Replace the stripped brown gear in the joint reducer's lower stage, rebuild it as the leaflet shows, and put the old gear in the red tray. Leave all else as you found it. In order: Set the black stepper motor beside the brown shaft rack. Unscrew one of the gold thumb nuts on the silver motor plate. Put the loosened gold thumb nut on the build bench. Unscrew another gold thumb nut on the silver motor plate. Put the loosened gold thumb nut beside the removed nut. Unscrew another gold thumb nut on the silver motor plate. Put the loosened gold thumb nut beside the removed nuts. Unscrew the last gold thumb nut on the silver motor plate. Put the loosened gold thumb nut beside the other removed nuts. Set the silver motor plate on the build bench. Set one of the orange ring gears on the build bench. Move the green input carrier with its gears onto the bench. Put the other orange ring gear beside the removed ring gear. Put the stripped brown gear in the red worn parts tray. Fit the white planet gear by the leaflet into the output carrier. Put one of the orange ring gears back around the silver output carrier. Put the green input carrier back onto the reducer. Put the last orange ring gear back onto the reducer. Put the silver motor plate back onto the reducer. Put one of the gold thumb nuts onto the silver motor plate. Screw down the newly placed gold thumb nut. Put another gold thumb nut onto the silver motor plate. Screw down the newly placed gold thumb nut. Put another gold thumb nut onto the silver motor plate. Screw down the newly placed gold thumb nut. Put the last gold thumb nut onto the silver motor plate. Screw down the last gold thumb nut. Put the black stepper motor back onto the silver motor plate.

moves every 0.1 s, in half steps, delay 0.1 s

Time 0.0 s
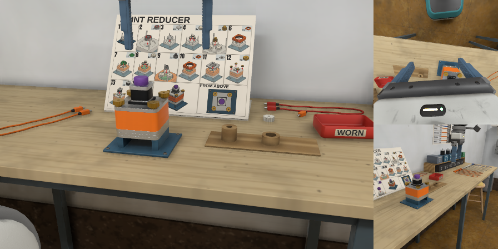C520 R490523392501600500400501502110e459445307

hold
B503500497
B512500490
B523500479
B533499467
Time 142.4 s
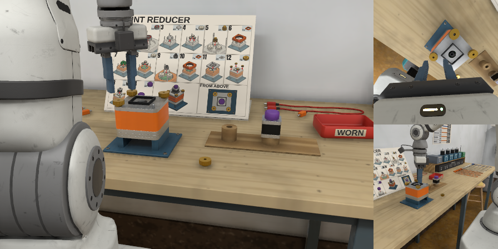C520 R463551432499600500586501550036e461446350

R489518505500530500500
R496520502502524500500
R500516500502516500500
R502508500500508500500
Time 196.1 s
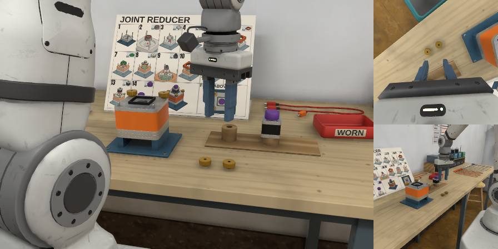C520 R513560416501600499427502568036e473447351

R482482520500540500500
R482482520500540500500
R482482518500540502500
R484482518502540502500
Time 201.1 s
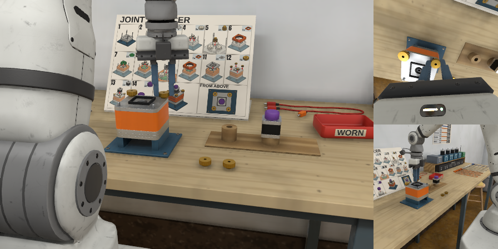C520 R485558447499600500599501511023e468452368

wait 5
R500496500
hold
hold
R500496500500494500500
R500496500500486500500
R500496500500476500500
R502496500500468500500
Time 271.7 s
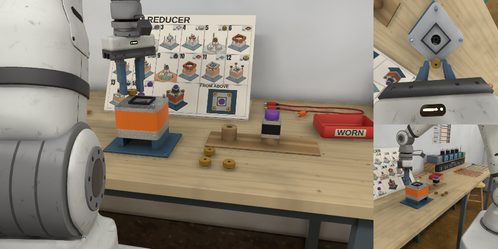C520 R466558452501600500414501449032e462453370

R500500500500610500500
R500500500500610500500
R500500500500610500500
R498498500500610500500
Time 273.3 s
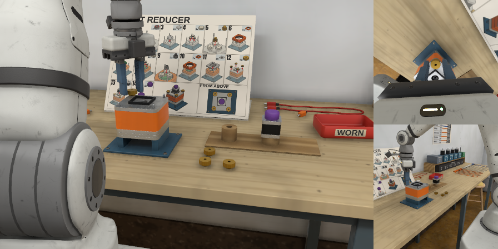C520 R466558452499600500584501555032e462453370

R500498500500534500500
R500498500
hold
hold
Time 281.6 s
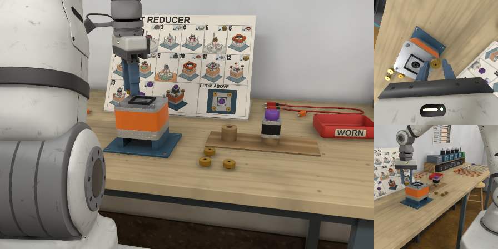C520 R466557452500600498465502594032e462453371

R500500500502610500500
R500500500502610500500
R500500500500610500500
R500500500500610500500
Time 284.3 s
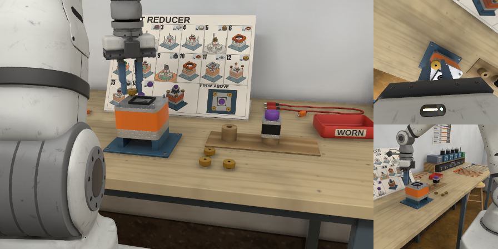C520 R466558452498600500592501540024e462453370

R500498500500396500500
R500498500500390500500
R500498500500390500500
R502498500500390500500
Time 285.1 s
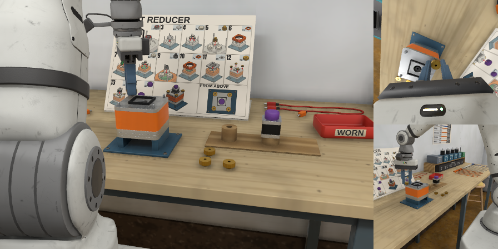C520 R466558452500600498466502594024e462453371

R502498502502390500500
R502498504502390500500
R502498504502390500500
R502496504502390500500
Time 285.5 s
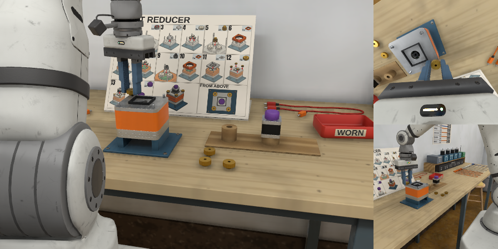C520 R466558452501600498410501544024e462453371

R500496504502390500500
R500496504502390500500
R499496506502390500500
R500496504502390500500
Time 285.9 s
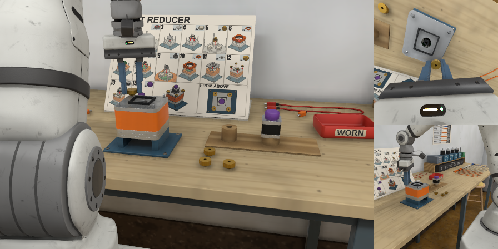C520 R466557451501600499405501468024e462453370

R500496504502390500500
R498496504502390500500
R498496504500388500500
R498496504500388500500
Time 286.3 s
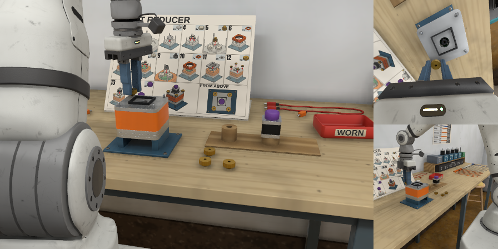C520 R466557451502600500455501411024e462453370

R498496504502390502500
R498496502502390502500
R498496502500390500500
R498496500500390500500
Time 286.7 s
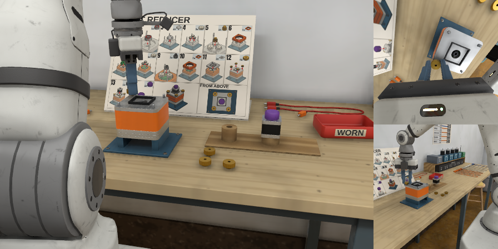C520 R466557451500600501531501405024e462452370

R498496500500392500500
R498496500500400500500
R498496500500416502500
R498496498500448502500
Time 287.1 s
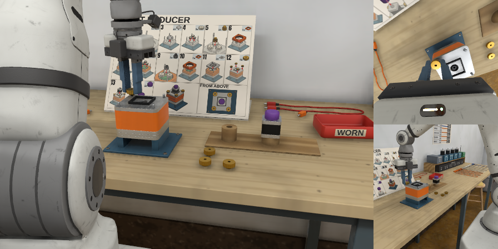C520 R466557452500600501586501450024e462452370

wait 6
R500498498500500500500
hold
hold
hold
R500500500
hold
hold
hold
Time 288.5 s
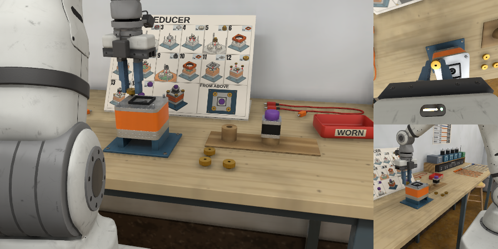C520 R466557452499600501593501464024e462452370

R500500500500500500515
R500500500500500500508
hold
hold
R500498498500508500500
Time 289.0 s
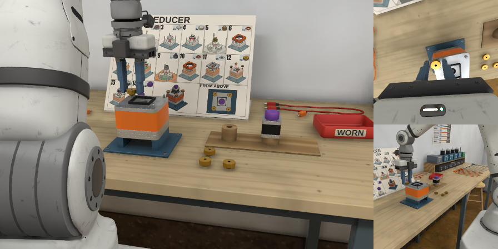C520 R466557452499600501593501464032e462453370

R498498498500536500500
R498498500500568500500
R498498500500592500500
R500498500500604500500
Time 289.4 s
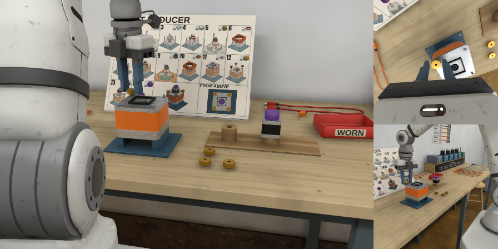C520 R466557452500600501577501436032e462452370

R500500500500608500500
R500500500500610500500
R500500500500610500500
R500498500500610500500
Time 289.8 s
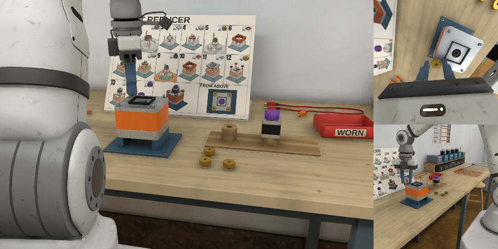C520 R466557452500600501511501401032e462452370

R500498500500610500500
R500500500500610500500
R500500500500610500500
R500500498500610500500
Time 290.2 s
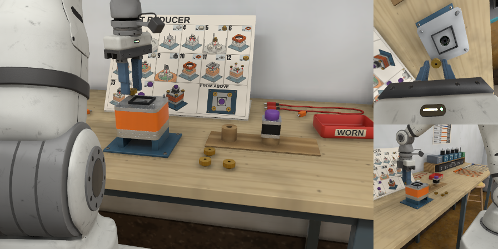C520 R466557452501600501438501421032e462452370

R500500500500610500500
R500500500500610500500
R500500500500610500500
R500500498500610500500
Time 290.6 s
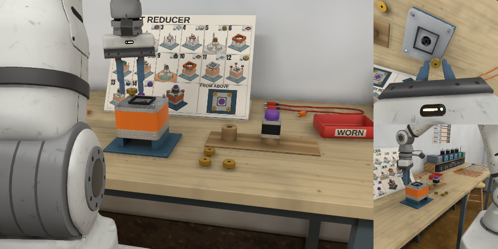C520 R466557452501600500401501487032e462453370

R500498500500610500500
R500498500500610500500
R500500500500610500500
R500500500500610500500
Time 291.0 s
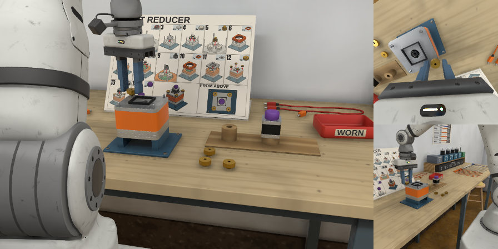C520 R466557452501600499420502561032e462453370

R500500500500610500500
R500500500500610500500
R500500500500610500500
R500498500502610500500
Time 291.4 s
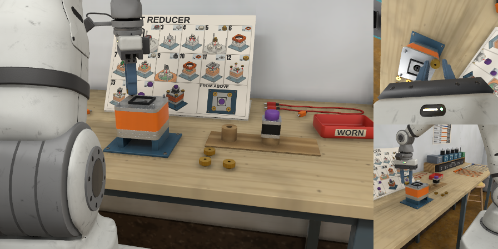C520 R466557452500600498486502599032e462453370

R500498500502610500500
R500498498500610500500
R500500500500610500500
R500500500500608500500
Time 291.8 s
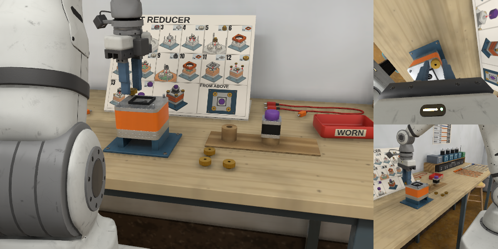C520 R466557452499600499559501580032e462452370

R500500500500598500500
R500500498500580500500
R500500500500548500500
hold
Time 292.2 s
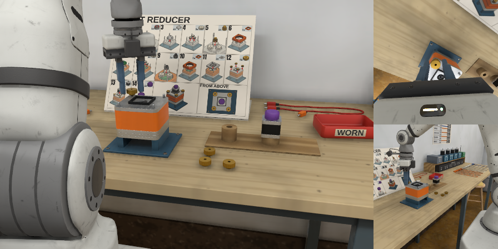C520 R466557452499600500596501529032e462452370

hold
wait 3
R500502498
hold
hold
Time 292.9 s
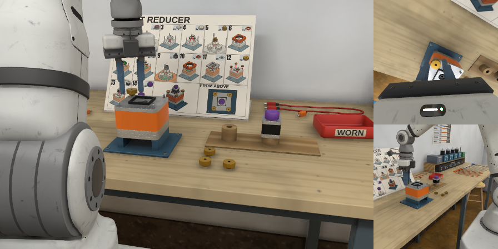C520 R466557452499600500596501527032e462452370

R500498500500500500495
hold
hold
R500500500500500500495
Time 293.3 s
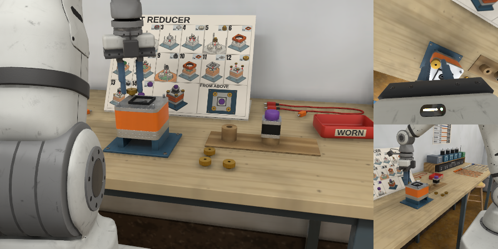C520 R466557452499600500596501527027e462452370

hold
R500500500500500500495
hold
R500500500500500500495
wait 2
R500500500500468500500
R498498502500434500500
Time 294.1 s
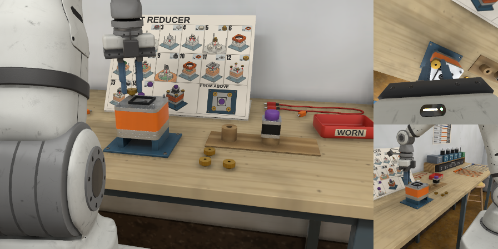C520 R466557452499600500596501528024e462452370

R498498500500408500500
R498496500500398500500
R498496502500390500500
R498496502500390500500
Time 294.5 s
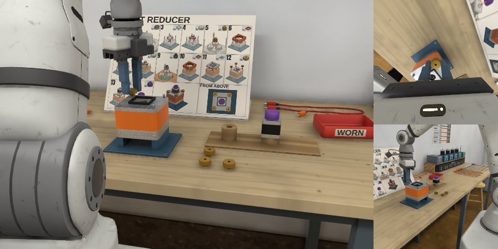C520 R466557452499600499559501581024e462452370

R498496502500390502500
R500496502500390502500
R500496502500390502500
R500496502502390500500
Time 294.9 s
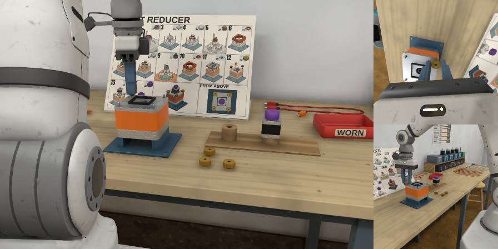C520 R466557452500600498485502599024e462452370

R500496502502390500500
R500496502500390500500
R500496502500390500500
R500496502500388500500
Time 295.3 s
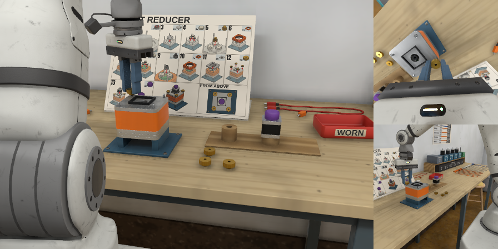C520 R466557452501600498420502560024e462453370

R500496502502388500500
R500496502502390500500
R500496502500390500500
R500498502500390500500
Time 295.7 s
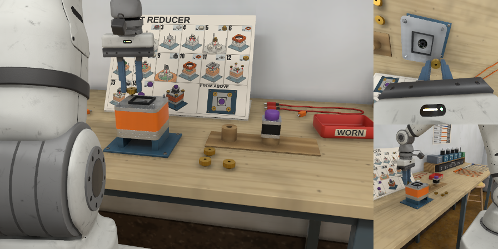C520 R466557452501600500401501487024e462452370

R500500502500390500500
R500500502502390500500
R500498502500390500500
R500498502500390500500
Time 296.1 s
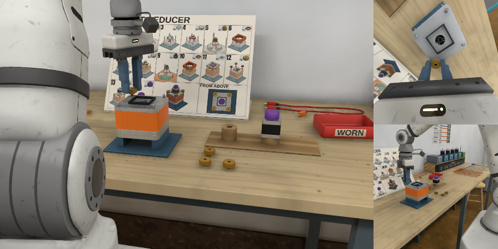C520 R466557452501600500439501421024e462452370

R500500502500390500500
R500500502502390500500
R500498502502390500500
R500498500500390500500
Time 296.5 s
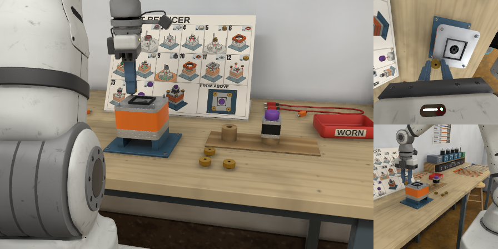C520 R466557451501600501512501401024e462452370

R500498500500390500500
R500500500500392500500
R500500500500402500500
R500500500500416500500
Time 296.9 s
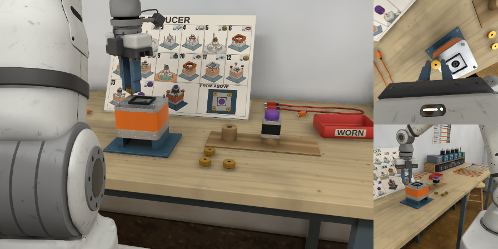C520 R466556451500600501577501437024e462452370

R500500500500448502500
hold
hold
hold
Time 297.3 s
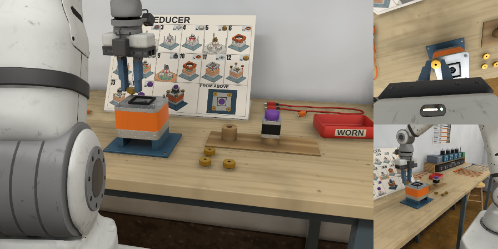C520 R466556452499600501593501463024e462452370

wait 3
R500500500500500500515
R500500500500500500508
hold
hold
R500498498500516500500
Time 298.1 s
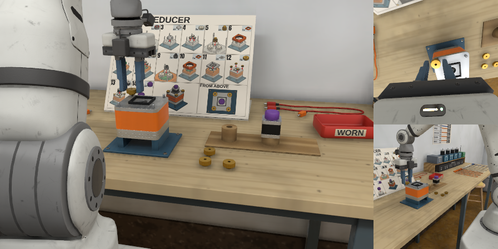C520 R466557452499600501593501463032e462452370

R500500498500548500500
R500500500500578500500
R500500500500598500500
R500500500500606498500
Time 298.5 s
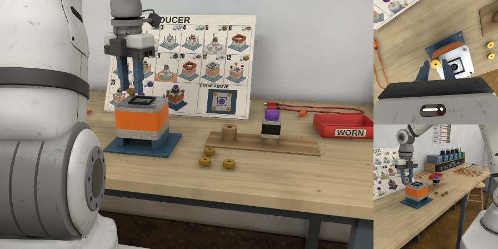C520 R466557451499600501578501437032e462452370

R500500498500610498500
R500500500500610500500
R500500500500610500500
R500500500500610500500
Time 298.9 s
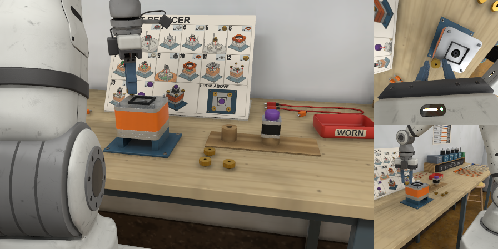C520 R466557451501600501513501401032e462452370

R500500500500610500500
R500500500500610500500
R500500500500610500500
R500500500500610500500
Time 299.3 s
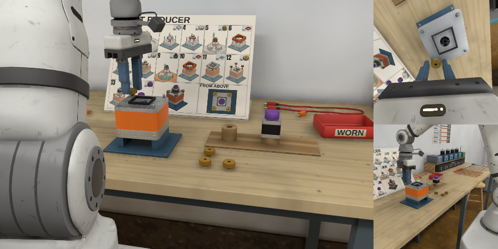C520 R466557452501600501440501420032e462452370

R500500500500610500500
R500500500500610500500
R498498500500610500500
R500498500500610500500
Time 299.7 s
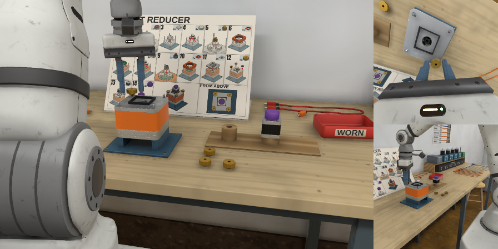C520 R466557452502600499401501485032e462453370

R500498500500610500500
R500500500500610500500
R500500500502610500500
R500500500502610500500
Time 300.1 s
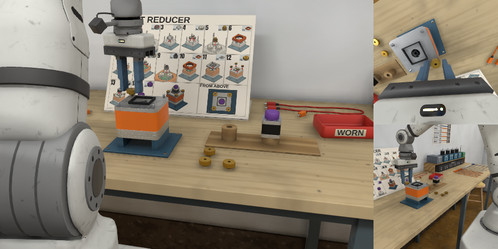C520 R466557452501600498419502559032e462452370

R500500500500610500500
R500500500500610500500
R500500500500610500500
R500500500500610500500
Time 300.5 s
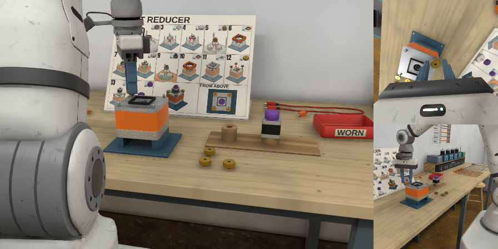C520 R466557452500600499484501599032e462452370

R500500500500610500500
R500502500500610500500
R500500498500610500500
R500500498500604500500
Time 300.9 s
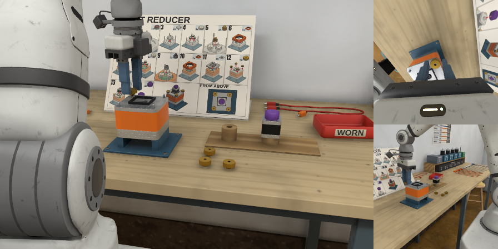C520 R466557452499600499558501582032e462452370

R500500500500594500500
R498500500500568500500
R498500500500534500500
hold
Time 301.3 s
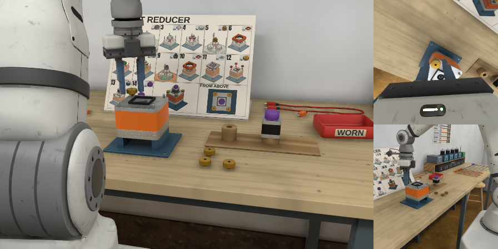C520 R466557452498600500595501530032e462452370

hold
R500500500500500500495
hold
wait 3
R500498500500500500495
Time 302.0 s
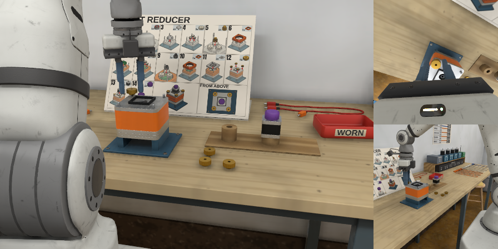C520 R466557452498600500597501526029e462452370

R500498500500500500495
R500500500500500500495
hold
R500500500500500500495
hold
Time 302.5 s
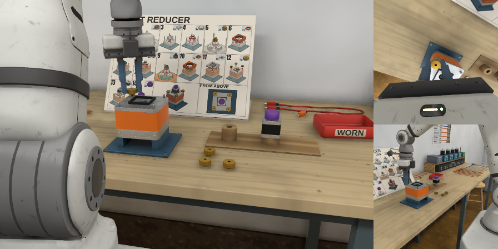C520 R466557452499600500597501526023e462452370

R500498500500500500504
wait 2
R500500498
R500500498502494500500
R500500500502468500500
R500498500500436500500
R500498500498410500500
